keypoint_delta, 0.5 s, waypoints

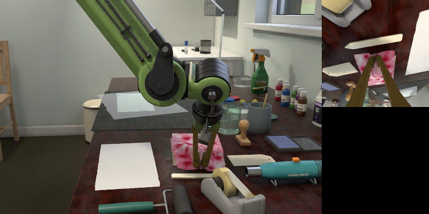R 103 366 794, -1 90 43, -100 0 -4, 2. Camera 386, 0 27 96, 100 0 0

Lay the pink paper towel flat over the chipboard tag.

R500502498515500500484500499
